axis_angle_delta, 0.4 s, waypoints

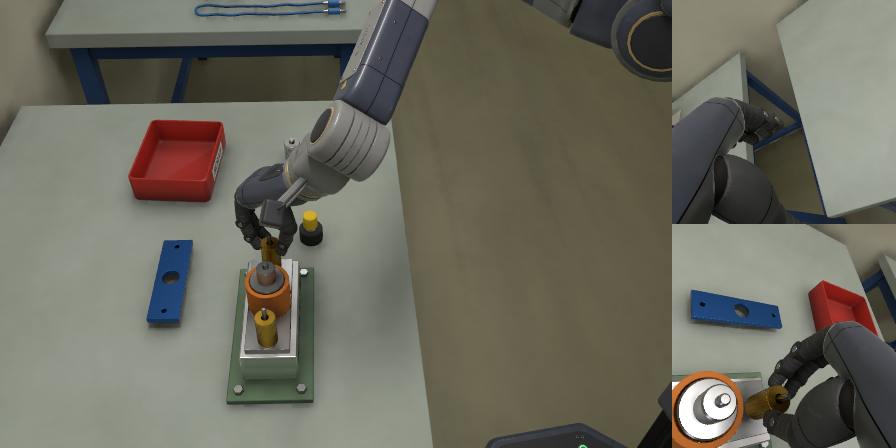R 524 -247 118, -1 0 -100, 73 -69 0, 16, tips 14 30 124, 23 62 125, 6 60 125, -9 41 57, -21 40 53. L 413 302 276, 0 0 -100, -100 0 0, 96, tips 15 12 123, 21 -106 124, 4 -106 125, -13 -107 122, -28 -104 102. Base. Camera 540 359 760, -12 -69 -71, -98 18 -1

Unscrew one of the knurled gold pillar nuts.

right position: 0.1 0.1 -0.1; rotation: 0.01 0.01 1.00 42.9; gripper: 0.1; thumb: 0.3 2.8 -1.1; index: -0.2 -1.5 -0.6; middle: -0.1 -1.2 -0.5; ring: -0.1 0.1 -0.1; little: 0.0 0.1 -0.2
left position: 0.0 0.0 0.0; rotation: 0.25 0.92 -0.30 0.2
base: 0.0 0.0 0.0
